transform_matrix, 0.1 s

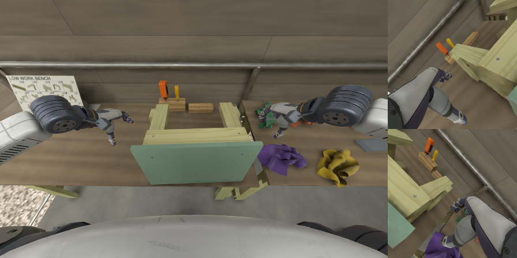R 444 -296 295, 0 0 -100, 97 26 0, 73, tips 15 3 124, 23 91 125, 6 91 125, -10 40 66, -21 39 59. L 444 291 266, 0 0 -100, -97 26 0, 96, tips 15 13 123, 21 -106 124, 4 -106 126, -12 -107 121, -28 -105 102. Base. Head 0 52. Camera 125 0 689, 62 0 -79, 0 -100 0
right matrix: -0.259 0.966 0.003 0.444 0.966 0.259 0.001 -0.296 0.000 0.004 -1.000 0.295; gripper: 0.073; thumb: 0.015 0.003 0.124; index: 0.023 0.091 0.125; middle: 0.006 0.091 0.125; ring: -0.010 0.040 0.066; little: -0.021 0.039 0.059
left matrix: -0.256 -0.967 -0.003 0.444 -0.967 0.256 -0.001 0.291 0.002 0.002 -1.000 0.266; gripper: 0.096; thumb: 0.015 0.013 0.123; index: 0.021 -0.106 0.124; middle: 0.004 -0.106 0.126; ring: -0.012 -0.107 0.121; little: -0.028 -0.105 0.102
base: 0.000 0.000 0.000
head: -0.001 0.907

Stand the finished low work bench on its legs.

right matrix: -0.259 0.966 0.004 0.444 0.966 0.259 0.000 -0.296 -0.001 0.004 -1.000 0.285; thumb: 0.015 0.003 0.125
left matrix: -0.256 -0.967 -0.003 0.444 -0.967 0.256 -0.001 0.291 0.002 0.002 -1.000 0.257
head: -0.003 0.907
